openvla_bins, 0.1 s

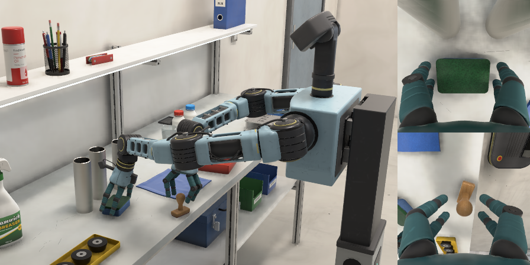R -59 208 1780, -15 97 17, 88 21 -42, 55, tips 19 -35 131, 19 35 131, -19 36 131, -19 -36 131. L -280 233 1815, -27 88 39, 30 -31 91, 112, tips 19 66 131, 19 -66 131, -19 -66 131, -19 66 131. Camera 839, 1 -95 -32

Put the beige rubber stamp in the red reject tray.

128 128 128 128 128 128 125 128 128 128 128 128 128 128 128 128 128 128 128 128 128 128 128 128 128 255 128 128 128 128 128 128 128 128 128 128 128 128
